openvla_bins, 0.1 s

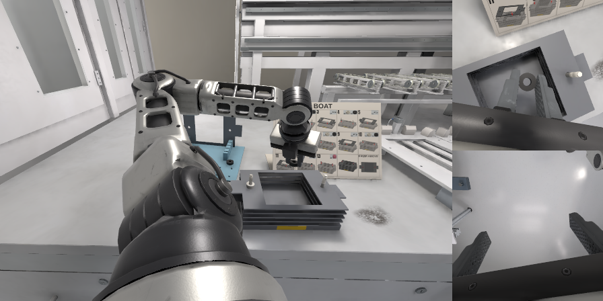R 243 491 -423, 0 88 47, -23 -45 86, 110. L 199 30 534, 28 58 77, 83 26 -49, 22. Base. Head 77 28. Camera 1260, 0 -88 -47

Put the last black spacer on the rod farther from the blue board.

128 128 128 128 128 128 255 144 134 120 130 141 135 0 128 128 128 128 128
